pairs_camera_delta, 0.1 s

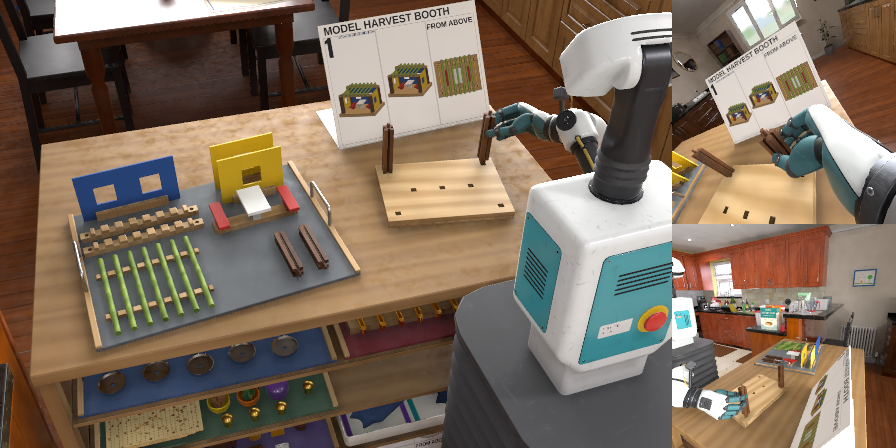R 354 -220 1755, -90 30 31, 3 -67 74, 15, tips 15 29 124, 22 58 125, 4 61 125, -12 57 122, -28 57 110. Base. Camera 1076, -2 -77 -64

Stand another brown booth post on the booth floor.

position x=+2 y=+2 z=+2 grip=-15 thumb thumb_x=+4 thumb_y=+29 thumb_z=-11 index index_x=-3 index_y=-19 index_z=-9 middle middle_x=+1 middle_y=-8 middle_z=-4 ring ring_x=+0 ring_y=-3 ring_z=-1 little little_x=+0 little_y=+0 little_z=+0 | base forward=+0 left=+0 turn_left=+0.0
